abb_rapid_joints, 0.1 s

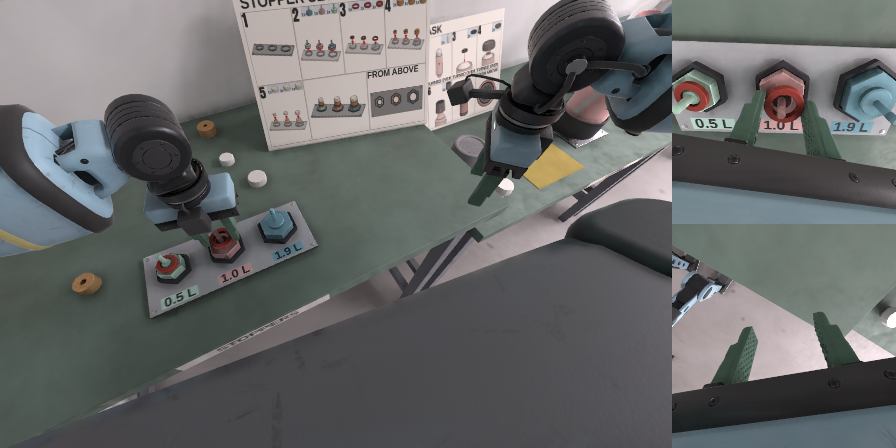R joints 134 77 -104 129 -84 90 0, 377 -349 119, 0 0 -100, 78 -63 0, 60. L joints 108 27 -86 105 83 -92 72, 465 86 55, 0 0 -100, -8 -100 0, 39. Torso joints 414. Base. Camera 176 -24 457, 51 -18 -84, -34 -94 0
T_ROB_R: MoveAbsJ [133.9,77.2,-103.7,128.8,-84.4,90.4,0.0], vmax, fine, tool0;
T_ROB_R: g_MoveTo 60.0;
T_ROB_L: MoveAbsJ [107.9,27.5,-86.0,104.9,83.3,-92.0,72.4], vmax, fine, tool0;
T_ROB_L: g_MoveTo 38.8;
Set_torso [414.1];
Set_base [0.0,0.0,0.0];

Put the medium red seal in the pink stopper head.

T_ROB_L: MoveAbsJ [107.7,27.8,-86.1,104.9,83.2,-91.9,72.0], vmax, fine, tool0;
T_ROB_L: g_MoveTo 30.5;
Set_base [0.1,0.0,0.0];
